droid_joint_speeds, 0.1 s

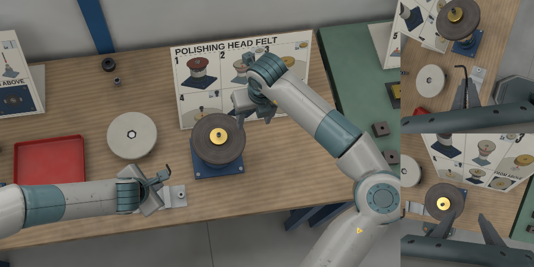R joints 131 43 -118 87 -62 94 -147, 620 -335 252, 0 0 -100, 8 -100 0, 66. L joints 142 8 -127 121 -74 35 36, 509 -52 159, 32 -24 -92, -86 -47 -17, 5. Torso joints 617. Base. Camera 185 -130 1313, 37 -5 -93, -14 -99 0

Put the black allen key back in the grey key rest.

[-0.05, -0.26, 0.03, 0.10, 0.08, -0.15, 0.42, 0.49, -0.21, -0.48, -0.07, 0.38, -1.35, 0.45, 0.64, 1.00, -0.004, 0.000, 0.000, 0.00]
